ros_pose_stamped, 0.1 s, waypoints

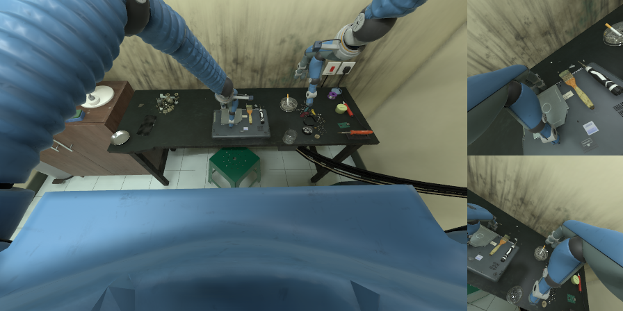R 700 -330 1050, 0 0 -100, 100 0 0, 154, tips 26 -17 196, 37 167 199, 7 168 200, -22 168 194. L 799 -4 796, -3 0 -100, -100 3 3, 142, tips 26 9 198, 42 -159 200, 11 -158 199, -18 -65 106. Camera 91 -4 1486, 51 -1 -86, -2 -100 0
right_pose: {position: {x: 0.7004, y: -0.3300, z: 1.0498}, orientation: {x: -0.707, y: -0.707, z: 0.000, w: 0.001}}
right_gripper: {position: 0.1536}
right_thumb: {thumb_x: 0.0263, thumb_y: -0.0173, thumb_z: 0.1964}
right_index: {index_x: 0.0371, index_y: 0.1670, index_z: 0.1985}
right_middle: {middle_x: 0.0070, middle_y: 0.1678, middle_z: 0.1996}
right_ring: {ring_x: -0.0221, ring_y: 0.1684, ring_z: 0.1937}
left_pose: {position: {x: 0.7990, y: -0.0044, z: 0.7961}, orientation: {x: 0.697, y: -0.717, z: -0.012, w: 0.011}}
left_gripper: {position: 0.1419}
left_thumb: {thumb_x: 0.0264, thumb_y: 0.0095, thumb_z: 0.1981}
left_index: {index_x: 0.0418, index_y: -0.1585, index_z: 0.2000}
left_middle: {middle_x: 0.0114, middle_y: -0.1582, middle_z: 0.1993}
left_ring: {ring_x: -0.0185, ring_y: -0.0646, ring_z: 0.1065}

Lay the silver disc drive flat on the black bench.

right_pose: {position: {x: 0.7009, y: -0.3304, z: 1.0498}, orientation: {x: -0.708, y: -0.707, z: 0.000, w: 0.001}}
left_pose: {position: {x: 0.7992, y: -0.0045, z: 0.7959}, orientation: {x: 0.697, y: -0.717, z: -0.011, w: 0.010}}
left_thumb: {thumb_x: 0.0263, thumb_y: 0.0094, thumb_z: 0.1983}
left_index: {index_x: 0.0412, index_y: -0.1584, index_z: 0.1994}
left_middle: {middle_x: 0.0115, middle_y: -0.1584, middle_z: 0.1993}
left_ring: {ring_x: -0.0185, ring_y: -0.0646, ring_z: 0.1068}
